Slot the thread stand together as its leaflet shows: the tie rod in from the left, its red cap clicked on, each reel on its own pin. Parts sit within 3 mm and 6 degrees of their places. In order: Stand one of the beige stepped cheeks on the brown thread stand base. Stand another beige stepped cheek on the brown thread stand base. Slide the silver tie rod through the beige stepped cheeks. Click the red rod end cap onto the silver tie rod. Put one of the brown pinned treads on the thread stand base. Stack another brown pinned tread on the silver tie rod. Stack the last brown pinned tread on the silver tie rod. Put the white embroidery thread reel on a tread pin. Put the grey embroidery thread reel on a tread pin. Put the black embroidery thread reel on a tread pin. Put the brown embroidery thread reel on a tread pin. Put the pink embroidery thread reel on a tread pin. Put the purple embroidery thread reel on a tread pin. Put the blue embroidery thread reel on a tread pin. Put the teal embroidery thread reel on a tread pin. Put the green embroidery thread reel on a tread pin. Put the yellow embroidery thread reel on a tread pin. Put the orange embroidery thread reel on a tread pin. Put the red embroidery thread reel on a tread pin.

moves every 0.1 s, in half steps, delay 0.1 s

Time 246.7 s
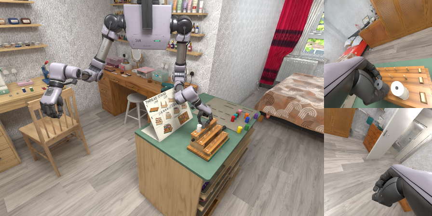C530 R371614426500600500482500402004t515537625i521556625m505555625r488557622l470557609e386592526 L569651468501600502400501507024t515474624i522434626m505435625r488459560l473461555e533603550

Lt500503500i500497500m500497500
Lt500503500i500495500m500496500r500500501l500500501
Lm500496500r500501503l500501503
Lr500501504l500501503
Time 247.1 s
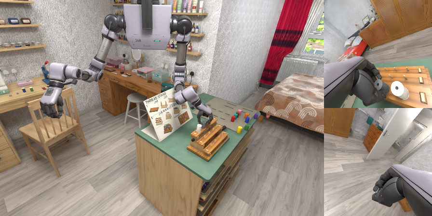C530 R371614426500600500482500402004t515537625i521556625m505555625r488557622l470557609e386592526 L569651468501600502400501507031t515477624i523430626m505431625r488459561l473461555e533603550

Lr500501504l500501503
hold
hold
L500478500500502500500
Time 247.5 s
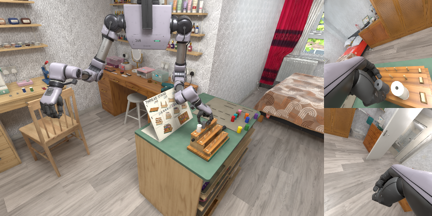C530 R371614426500600500482500402004t515537625i521556625m505555625r488557622l470557609e386592526 L569651468501600502400501507033t515477624i523429626m505429625r489460565l473463559e533603550

L500458498498506502500
L496462494495514508500
L493476492493524513500
L489484489491530515500
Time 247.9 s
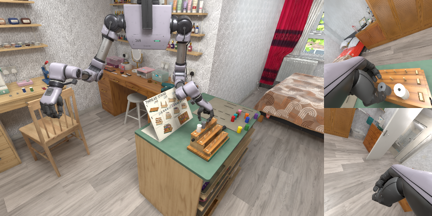C530 R371614426500600500482500402004t515537625i521556625m505555625r488557622l470557609e386592526 L568644467497600500401497515033t515477624i523429626m505429625r489460566l473463559e534603551

L485486485489532515500
L481486483487532517500
L481486483489532517500
L477486481489532515500
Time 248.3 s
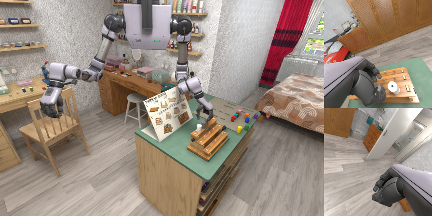C530 R371614426500600500482500402004t515537625i521556625m505555625r488557622l470557609e386592526 L564641463485599494408488538033t515477624i523429626m505429625r489460566l473463559e538602556

L475484480487532515500
L475486482487530515500
L475486482487530515500
L473486480487532515500
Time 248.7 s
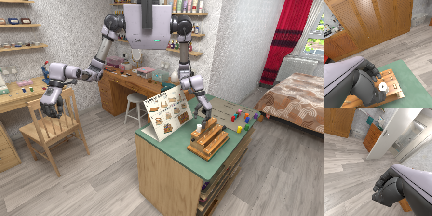C530 R371614426500600500482500402004t515537625i521556625m505555625r488557622l470557609e386592526 L558638459473596491422483560033t515477624i523429626m505429625r489460566l473463559e544601559

L473486482489530513500
L479490487491524511500
L485492491493516509500
L494496494496508504500
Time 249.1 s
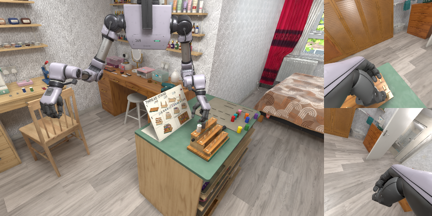C530 R371614426500600500482500402004t515537625i521556625m505555625r488557622l470557609e386592526 L552635456462592490437483576033t515477624i523429626m505429625r489460566l473463559e550600560

hold
hold
hold
B500501505
B500506517
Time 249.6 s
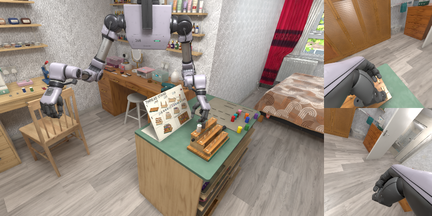C530 R371614426500600500482500402004t515537625i521556625m505555625r488557622l470557609e386592526 L552635455461592490439483577033t515477624i523429626m505429625r489460566l473463559e552599560

B501512533
L504498500 B501518549
B501522561
B501524565
